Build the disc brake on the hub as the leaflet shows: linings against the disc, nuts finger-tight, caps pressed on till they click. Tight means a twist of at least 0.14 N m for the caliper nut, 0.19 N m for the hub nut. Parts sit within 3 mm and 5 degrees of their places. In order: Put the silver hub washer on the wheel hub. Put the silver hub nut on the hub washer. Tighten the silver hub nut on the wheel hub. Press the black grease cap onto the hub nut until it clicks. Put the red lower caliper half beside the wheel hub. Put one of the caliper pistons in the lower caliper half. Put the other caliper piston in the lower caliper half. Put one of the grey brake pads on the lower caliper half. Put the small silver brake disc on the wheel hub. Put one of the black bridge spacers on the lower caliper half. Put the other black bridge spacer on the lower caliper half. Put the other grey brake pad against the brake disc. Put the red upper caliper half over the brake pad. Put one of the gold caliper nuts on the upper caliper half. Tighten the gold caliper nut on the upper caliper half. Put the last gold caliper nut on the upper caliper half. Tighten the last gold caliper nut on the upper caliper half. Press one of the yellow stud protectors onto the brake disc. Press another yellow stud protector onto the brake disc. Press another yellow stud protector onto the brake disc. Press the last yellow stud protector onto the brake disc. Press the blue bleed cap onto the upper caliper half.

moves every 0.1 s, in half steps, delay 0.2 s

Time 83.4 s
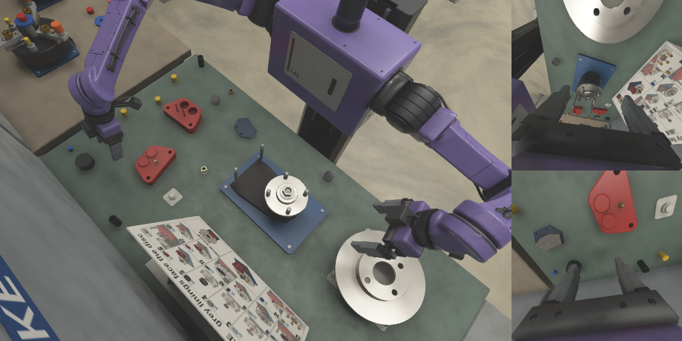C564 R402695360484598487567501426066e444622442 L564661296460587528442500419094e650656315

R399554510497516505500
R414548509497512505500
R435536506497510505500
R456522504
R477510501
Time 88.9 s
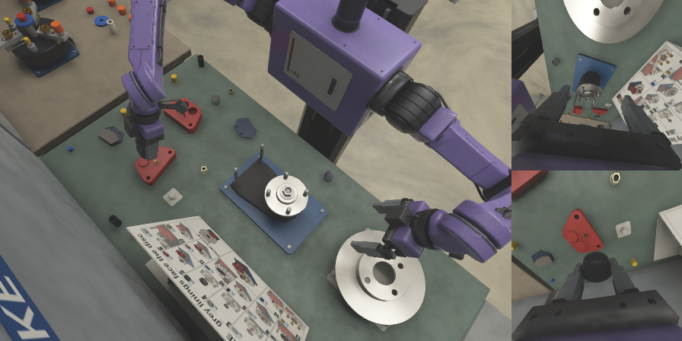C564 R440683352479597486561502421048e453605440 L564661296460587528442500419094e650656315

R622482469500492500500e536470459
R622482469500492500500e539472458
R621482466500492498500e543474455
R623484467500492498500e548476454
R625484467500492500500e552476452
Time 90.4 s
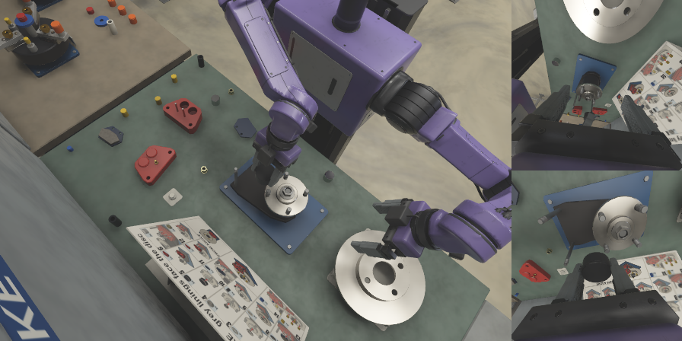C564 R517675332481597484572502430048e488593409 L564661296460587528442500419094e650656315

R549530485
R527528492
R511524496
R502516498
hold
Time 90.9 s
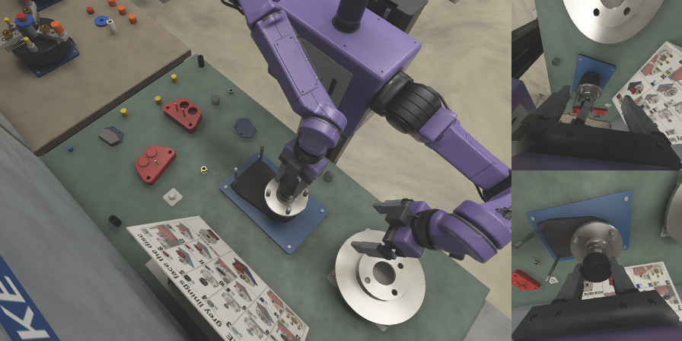C564 R528681328481597483572502431048e496596403 L564661296460587528442500419094e650656315

hold
R500500500
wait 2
R500502500
R500504500
R498508500e489508493
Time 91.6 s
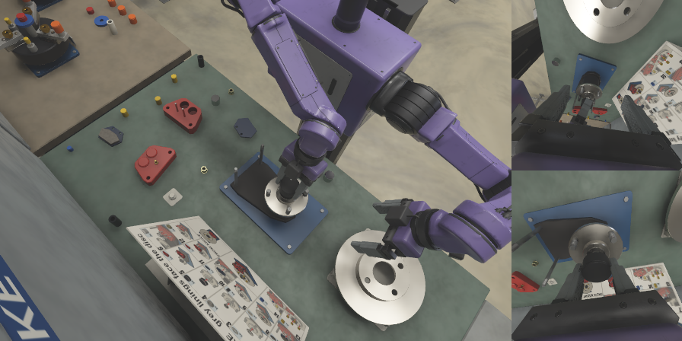C564 R528682328482597483572502431048e496596403 L564661296460587528442500419094e650656315

R498512500e483512492
R498516500e482516490
R500518498e486518489
R500518498
R502518498
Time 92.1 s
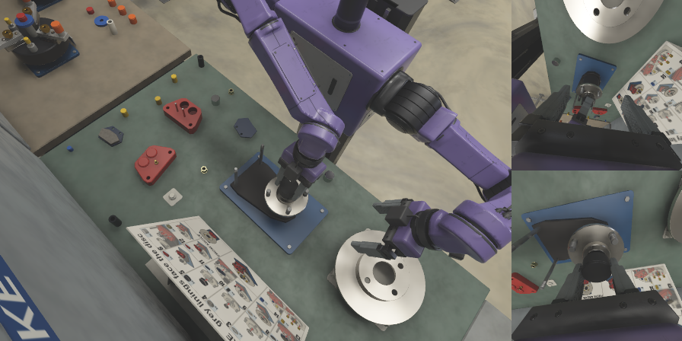C564 R528685328482597483572502431048e493599401 L564661296460587528442500419094e650656315

R500516500
R500514500
R500510500
R500508500
hold
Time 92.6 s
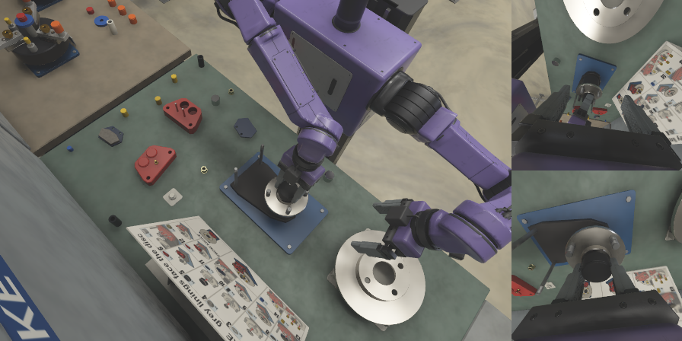C564 R528688328481597483572502431048e493600400 L564661296460587528442500419094e650656315

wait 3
R500506500
R500508500
R500510500
R500514500
R500516500
R500520500
hold
R498522498
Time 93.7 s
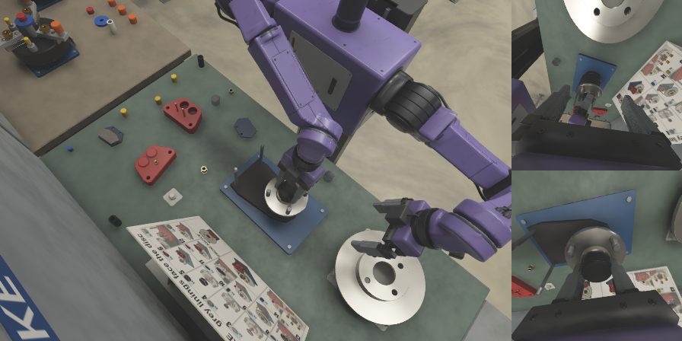C564 R528688328482597483572501431048e494600399 L564661296460587528442500419094e650656315

hold
hold
hold
hold
R498518498500500500509
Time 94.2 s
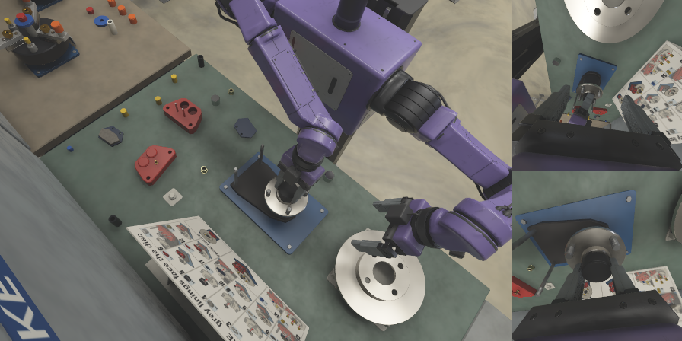C564 R528688328482597483572501431048e494601399 L564660297460587528442499419094e650656315

R498514498
R498504498500500500509
R498496500
hold
R498494500
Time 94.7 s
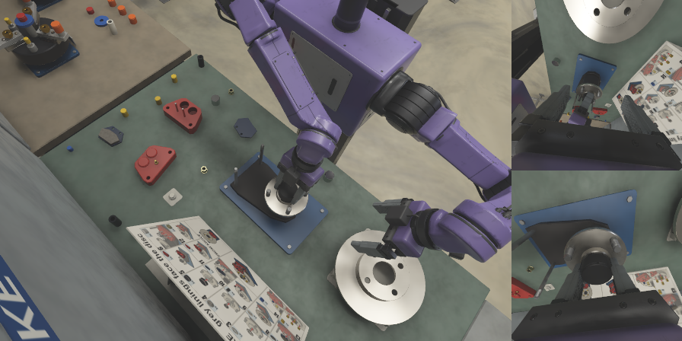C564 R528689327482597483572501431049e494601399 L564661296460587528442500419094e650656315

R500492500500500500500
R500490500
R500488500
R500486500
R500486500
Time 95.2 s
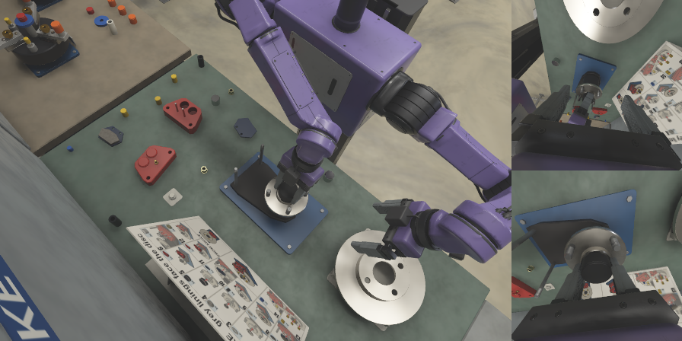C564 R528688327482597483572502431049e494600400 L564661296460587528442500419094e650656315

R500490500e492502500
Re492504500
hold
hold
hold
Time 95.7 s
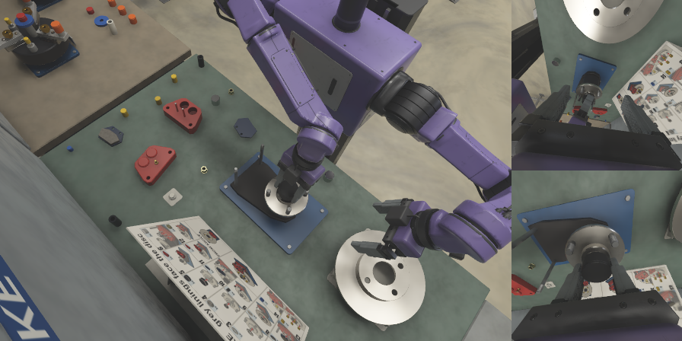C564 R528686327482597483572501431049e493600400 L564661296460587528442500419094e650656315

R502500502500500500490
hold
R500494500
R500490500
R500484500
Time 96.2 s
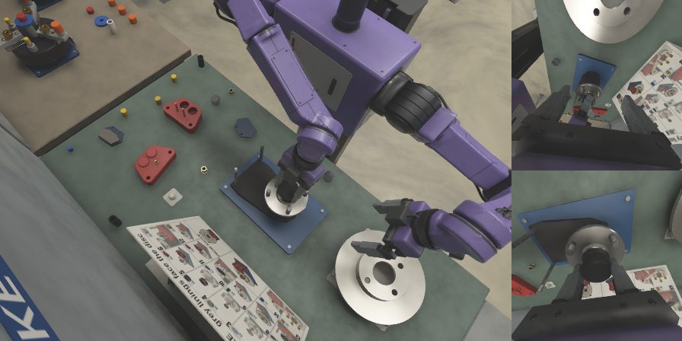C564 R528686327482597483572501431048e493600400 L564661296460587528442500419094e650656315

R500482502
R500482502
R498484502
hold
hold
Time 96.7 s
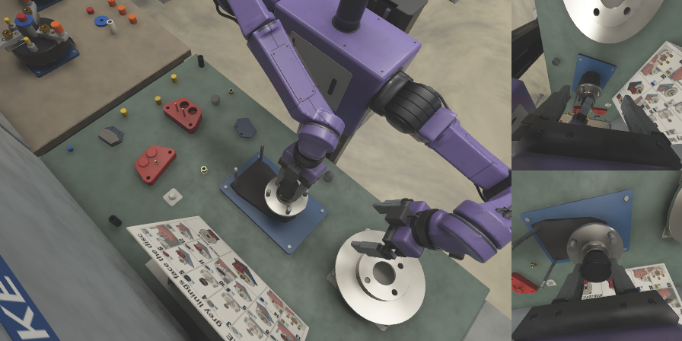C564 R528683327482597483572501431048e493599401 L564661296460587528442500419094e650656315

R500498500
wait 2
R500502500
R500504500
R498508500
R498512500
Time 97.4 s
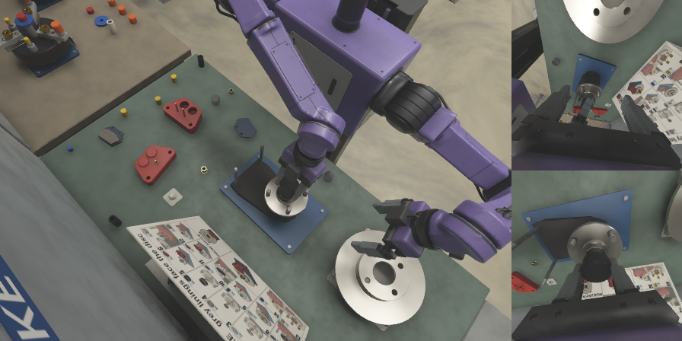C564 R528683327482597483572501431048e493599401 L564661296460587528442500419094e650656315

R498516500
R500520500
R500520500
R500520500
R500516500
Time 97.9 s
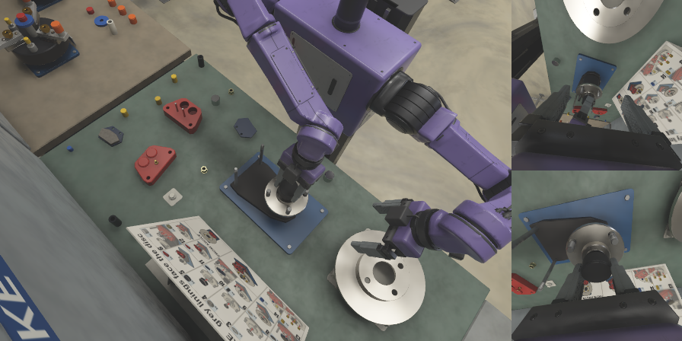C564 R528686327482597483572501431048e493600400 L564661296460587528442500419094e650656315

R500514500
hold
R498508500
hold
hold
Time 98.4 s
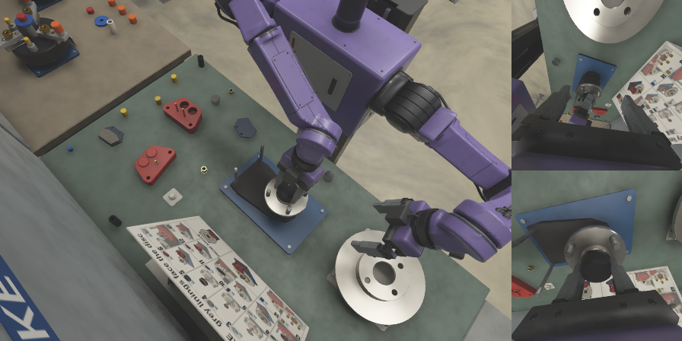C564 R528688327482597483572501431048e494600400 L564661296460587528442500419094e650656315

hold
R498506500
R498508500
R498510500
hold
R500514500
hold
R498516500
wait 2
R498516498
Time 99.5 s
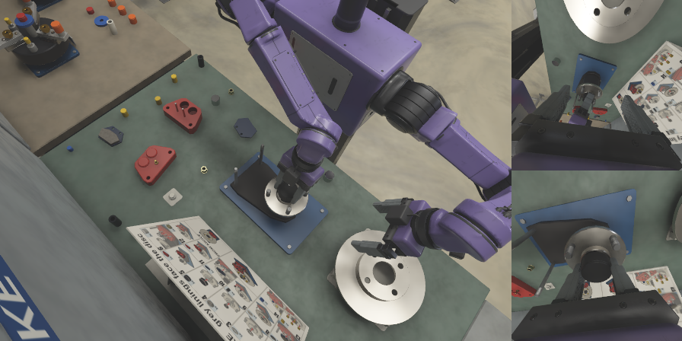C564 R528688327481597483572502431048e494600399 L564661296460587528442500419094e650656315

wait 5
R498518498
R498520498e494510492
R498522498
R498524498
R498526498
R497528495
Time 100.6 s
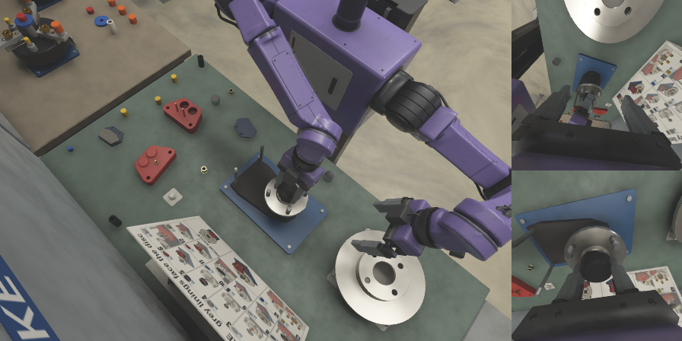C564 R528688327481597483572502431048e493601399 L564660297460587528442499419094e650656315

R497530495
R497532495
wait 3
R497530495500500498509
R499528496
R499520496500500500509
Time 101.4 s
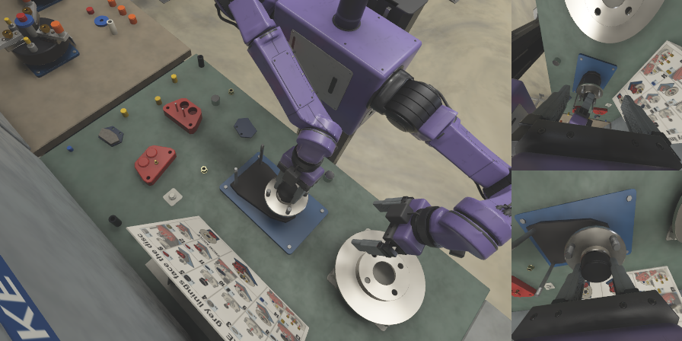C564 R528688327481597483572501431048e493601399 L564660297460587528442499419094e650656315

R500512498500500500500
R500506498
R500502498
R500500498
R500498498
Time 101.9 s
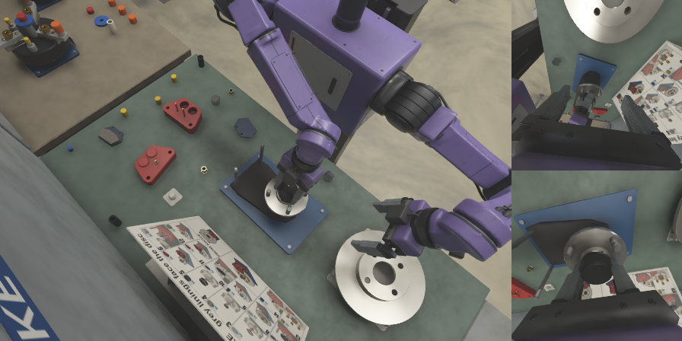C564 R528689327482597483572501431049e493601399 L564661296460587528442500419094e650656315

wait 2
R500496498
R500492498
R502490498
R502488498
R502488498
R502488500
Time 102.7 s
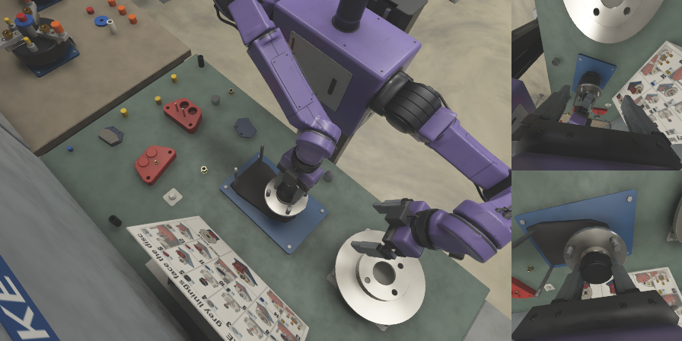C564 R528689327482597483572501431049e493601399 L564661296460587528442500419094e650656315

R502490500
R498494502
R498496502
hold
hold
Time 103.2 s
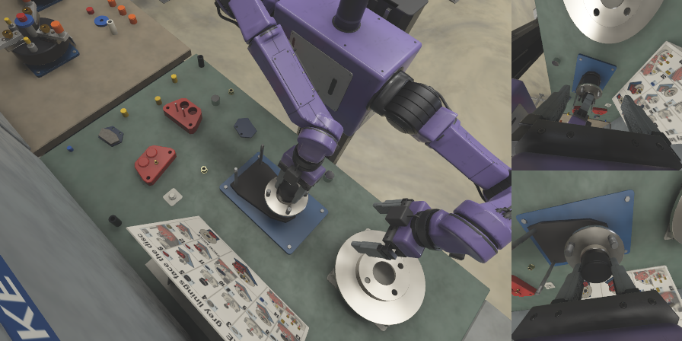C564 R528687327482597483572501431049e493600400 L564661296460587528442500419094e650656315

hold
R500500500500500500490
R500498500
R500494500
R500490500
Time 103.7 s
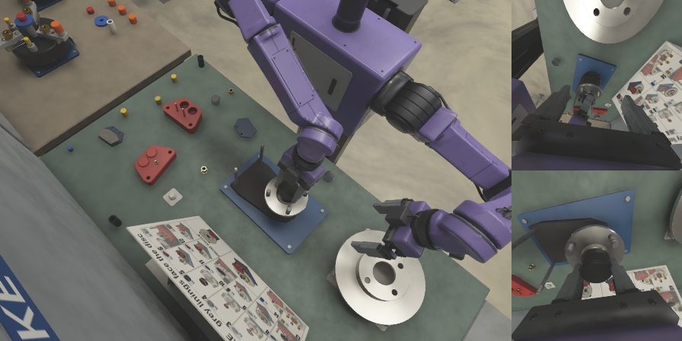C564 R528687327482597483572501431048e493600400 L564661296460587528442500419094e650656315

R500484500
R500482500
R500482500
R500486500
R500490500
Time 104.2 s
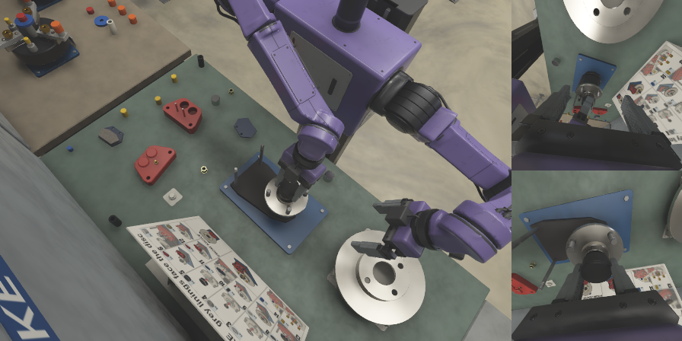C564 R528684327482597483572501431048e493599401 L564661296460587528442500419094e650656315

hold
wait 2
R500502498
R498506498e495508495
R498512500
R498516500
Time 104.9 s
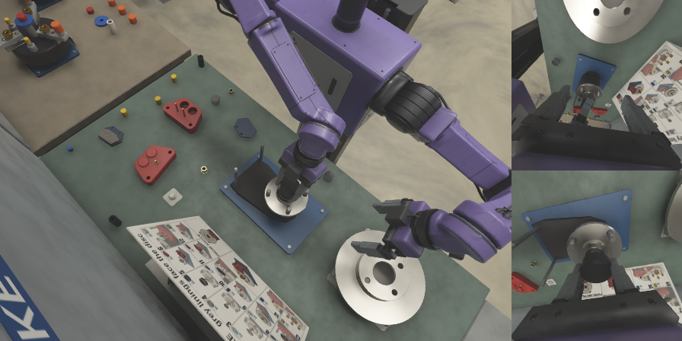C564 R528683327482597483572501431048e493599401 L564661296460587528442500419094e650656315

R498520502
R498522502
R498520502
R498520500
R500516500
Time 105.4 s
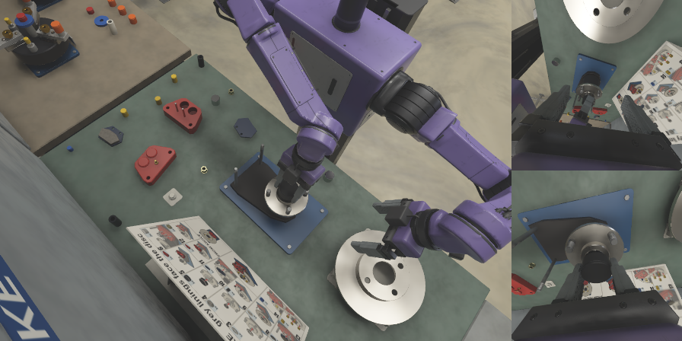C564 R528686327482597483572501431048e493600400 L564661296460587528442500419094e650656315

R500514500
R500516500
R500518500
R498522500
R498524500
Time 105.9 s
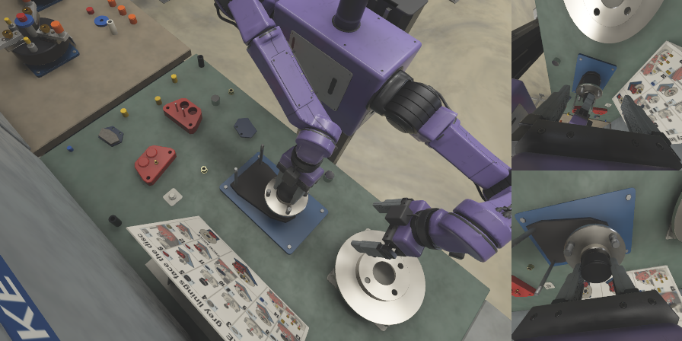C564 R528688327482597483572501431048e493601399 L564661296460587528442500419094e650656315

R498526500
R498528500
R500528500
R500530500
hold
